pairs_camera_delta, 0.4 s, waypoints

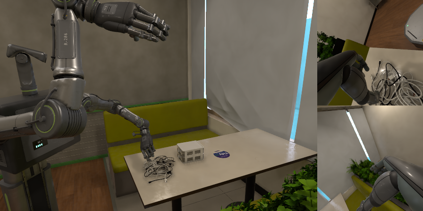R -30 -230 638, 64 34 69, 72 3 -69, 114, tips 18 -13 147, 25 124 148, 5 125 149, -15 125 145, -33 123 122. L -49 356 1352, 45 88 14, 17 -25 95, 41, tips 18 -12 146, 18 -91 135, 7 -52 88, -12 -47 79, -26 -47 71. Camera 783, -5 -97 -24

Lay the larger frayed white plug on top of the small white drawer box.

R: position x=+0 y=+0 z=+0 rotation rx=+0.1 ry=+0.0 rz=-0.1 | L: position x=-7 y=+30 z=+5 rotation rx=+0.0 ry=+0.0 rz=+0.0 grip=-20 thumb thumb_x=+2 thumb_y=-16 thumb_z=-18 index index_x=+2 index_y=+10 index_z=-6 middle middle_x=+0 middle_y=+0 middle_z=+0 ring ring_x=+0 ring_y=+0 ring_z=+0 little little_x=+1 little_y=+0 little_z=+0
